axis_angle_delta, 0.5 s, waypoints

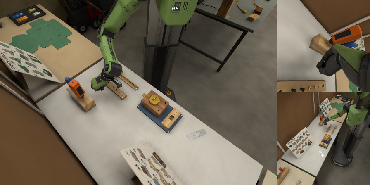R 277 -437 86, -41 -7 -91, 33 -94 -8, 16, tips 15 32 124, 23 63 125, 7 63 125, -10 41 60. Base. Camera 797 -242 806, -54 4 -84, 7 100 1

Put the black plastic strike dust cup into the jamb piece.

position: 4.7 5.4 4.4; rotation: 0.10 -0.04 0.99 34.2; gripper: 0.2; thumb: 0.1 0.7 -0.2; index: 0.0 -0.3 -0.1; middle: 0.0 -0.4 -0.1; ring: 0.0 0.0 0.0
base: 0.0 0.0 0.0
